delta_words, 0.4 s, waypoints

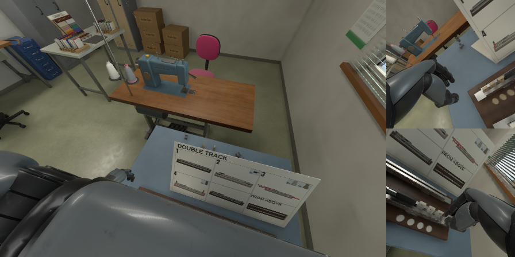R 298 679 -157, 2 100 5, 45 -5 89, 1, tips 17 36 123, 24 52 125, 6 54 124, -14 42 56. L -297 617 135, 0 100 -1, -30 0 -96, 29, tips 17 -24 124, 26 -70 125, 6 -70 125, -13 -40 67. Base. Camera 745, 0 81 59, 100 0 0

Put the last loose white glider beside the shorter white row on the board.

R left 1 down 3 away 4 cw 1 close 1t501511496i499492497m500495498r500500500 L right 0 open 1t500501500i500500500m500500500r500500499 B500500500
